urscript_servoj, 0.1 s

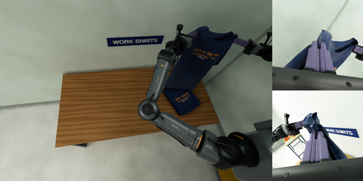R joints 62 59 -49 114 -21 2 -76, 593 -116 762, 59 80 1, 76 -56 -34, 3. L joints 74 50 -59 90 -22 21 -81, 674 124 760, 50 -87 0, -81 -47 35, 4. Torso joints 691. Base. Camera 111 630 1271, 42 -15 -89, -19 -98 8
servoj([1.0904, 1.0269, -0.8513, 1.9920, -0.3659, 0.0400, -1.3245]) # right
rq_move(246) # right
servoj([1.2934, 0.8728, -1.0361, 1.5766, -0.3908, 0.3610, -1.4068]) # left
rq_move(243) # left
set_torso([0.691])
set_base([0.000, 0.000, 0.0000])

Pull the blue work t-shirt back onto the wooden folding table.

servoj([1.0908, 1.0254, -0.8515, 1.9912, -0.3653, 0.0386, -1.3254]) # right
rq_move(255) # right
rq_move(239) # left
set_base([-0.007, 0.050, -0.0675])
